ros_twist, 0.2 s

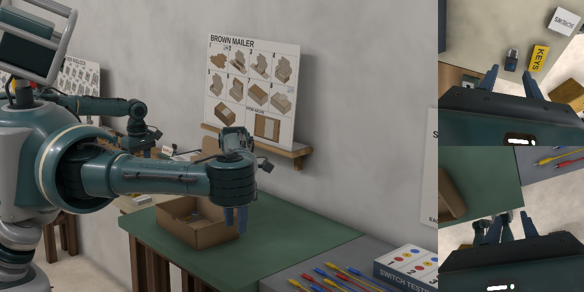R 399 -271 141, 0 0 -100, -6 -100 0, 40. L 550 411 62, 0 0 -100, -99 -11 1, 52. Base. Camera -481 -1338 768, 59 75 -30, 78 -62 -2

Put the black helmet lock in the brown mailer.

right_twist: {linear: {x: 0.000, y: 0.000, z: 0.000}, angular: {x: 0.00, y: 0.00, z: 0.00}}
right_gripper: {position: 0.040}
left_twist: {linear: {x: -0.003, y: -0.001, z: -0.119}, angular: {x: 0.03, y: -0.05, z: -0.03}}
left_gripper: {position: 0.052}
cmd_vel: {linear: {x: 0.000, y: 0.000}, angular: {z: 0.00}}
